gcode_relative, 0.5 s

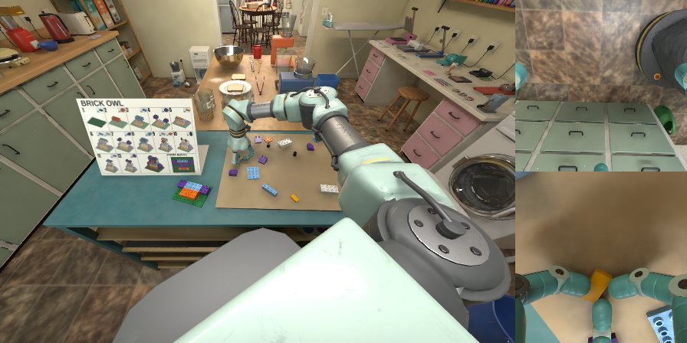R 587 -260 871, 0 0 -100, -100 -9 0, 17, tips 0 -19 132, 13 8 131, -12 8 132. L 358 429 1095, 0 0 -100, 0 -100 0, 142, tips 0 82 147, 71 -41 147, -71 -41 147. Base. Head -32 50. Camera 91 -39 1438, 54 -34 -77, -53 -85 0

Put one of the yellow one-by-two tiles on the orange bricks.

T1 G91 G1 X-0.1 Y-0.2 Z13.3 A0.0 B0.0 C0.0 S16.0
T1 M100 (index) -0.9 2.1 -0.2
T1 M100 (middle) 0.0 1.2 0.2
